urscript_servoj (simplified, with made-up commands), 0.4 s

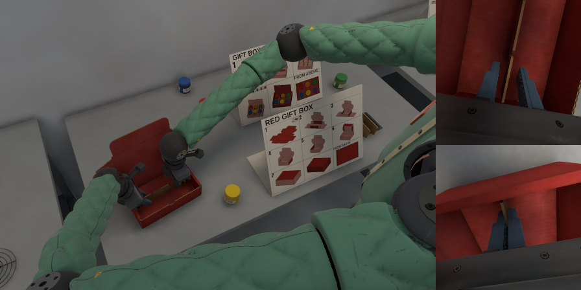R joints 64 13 -103 83 -115 70 6, 688 125 33, 0 0 -100, -95 32 0, 2. L joints 71 45 -111 86 106 -46 -80, 728 247 41, -13 -40 -90, -95 32 0, 26. Torso joints 929. Base. Camera 227 562 1076, 34 -50 -80, -80 -60 4
right: servoj([1.1125, 0.2193, -1.7933, 1.4492, -2.0094, 1.2148, 0.1120])
right: rq_move(249)
left: servoj([1.2315, 0.7922, -1.9376, 1.5040, 1.8575, -0.8008, -1.4036])
left: rq_move(194)
set_torso([0.929])
set_base([0.000, 0.000, 0.0000])

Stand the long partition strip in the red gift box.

right: rq_move(255)
left: servoj([1.2291, 0.7922, -1.9356, 1.5029, 1.8590, -0.8012, -1.4058])
left: rq_move(254)
set_base([0.000, 0.000, 0.0001])
